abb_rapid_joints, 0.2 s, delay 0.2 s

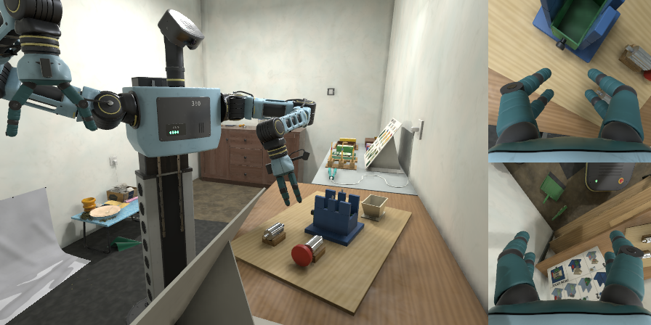R joints 25 109 6 115 -60 109 117, 330 -383 356, 0 0 -100, 0 100 0, 112, tips 19 -66 131, 19 66 131, -19 66 131, -19 -66 131. L joints 85 53 -96 126 -119 88 31, 444 200 102, 31 17 -94, 70 -71 10, 51, tips 18 33 131, 19 -34 132, -19 -34 131, -19 33 131. Torso joints 680. Base. Camera 1002 -423 416, -77 59 -24, 61 79 0
T_ROB_R: MoveAbsJ [24.7,108.6,5.7,114.8,-59.9,109.2,116.8], vmax, fine, tool0;
T_ROB_R: g_MoveTo 111.7;
T_ROB_R: Set_thumb [18.6,-65.8,131.2];
T_ROB_R: Set_index [18.6,65.7,131.2];
T_ROB_R: Set_middle [-18.6,65.7,131.2];
T_ROB_R: Set_ring [-18.6,-65.7,131.2];
T_ROB_L: MoveAbsJ [85.1,53.2,-96.1,126.0,-118.7,88.4,30.5], vmax, fine, tool0;
T_ROB_L: g_MoveTo 51.3;
T_ROB_L: Set_thumb [18.4,33.5,131.3];
T_ROB_L: Set_index [18.6,-34.1,131.6];
T_ROB_L: Set_middle [-18.6,-33.5,131.2];
T_ROB_L: Set_ring [-18.6,33.1,131.1];
Set_torso [679.7];
Set_base [0.0,0.0,0.0];

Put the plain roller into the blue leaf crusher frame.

T_ROB_R: MoveAbsJ [24.8,108.5,5.7,114.8,-59.9,109.3,116.8], vmax, fine, tool0;
T_ROB_L: MoveAbsJ [83.7,44.8,-91.7,118.1,-111.3,92.0,45.7], vmax, fine, tool0;
T_ROB_L: g_MoveTo 51.5;
T_ROB_L: Set_thumb [18.4,33.7,131.3];
T_ROB_L: Set_index [18.6,-33.7,131.6];
T_ROB_L: Set_middle [-18.6,-33.9,131.2];
T_ROB_L: Set_ring [-18.6,33.4,131.1];
Set_base [0.2,0.0,0.0];
